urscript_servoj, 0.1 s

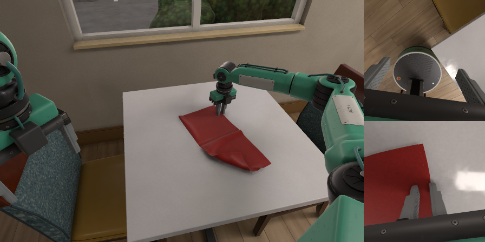R joints 65 81 -73 79 87 -82 29, 516 -682 774, 0 -1 -100, -52 -85 1, 18. L joints 121 17 -95 84 -61 97 -113, 567 17 1112, 0 0 -100, 0 -100 0, 110. Torso joints 507. Camera 242 79 1428, 40 -62 -67, -84 -54 0
servoj([1.1326, 1.4088, -1.2687, 1.3717, 1.5170, -1.4264, 0.5051]) # right
rq_move(214) # right
servoj([2.1086, 0.2980, -1.6601, 1.4575, -1.0680, 1.6992, -1.9711]) # left
rq_move(0) # left
set_torso([0.507])

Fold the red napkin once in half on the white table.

servoj([1.1311, 1.4048, -1.2710, 1.3714, 1.5106, -1.4265, 0.5089]) # right
rq_move(233) # right
servoj([2.1087, 0.2963, -1.6601, 1.4551, -1.0677, 1.7002, -1.9718]) # left
